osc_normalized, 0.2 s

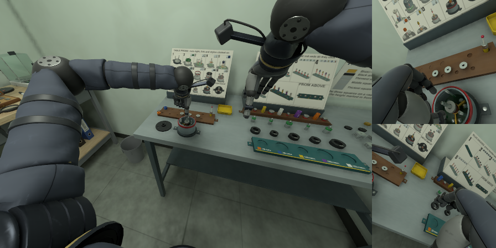R 495 5 270, 0 0 -100, 100 5 0, 96, tips 15 -12 123, 21 106 124, 4 106 125, -13 107 122, -28 104 102. L 589 245 121, 2 -4 -100, -86 -52 0, 20, tips 15 -23 125, 15 -71 125, 6 -44 74, -10 -41 66, -22 -39 59. Camera 128 34 449, 71 33 -62, 42 -91 0

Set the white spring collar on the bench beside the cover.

[0.000, 0.000, 0.000, 0.000, 0.000, 0.000, -1.00, 0.000, 0.000, 0.000, 0.000, 0.000, 0.000, 0.000, 0.000, 0.000, 0.000, 0.000, 0.000, 0.000, 0.000, 0.000, 0.002, -0.011, -0.140, -0.002, -0.003, 0.001, 0.61, 0.001, -0.007, 0.000, 0.000, 0.000, 0.000, 0.000, 0.000, 0.000, 0.000, 0.000, 0.000, 0.000, 0.000, 0.000]
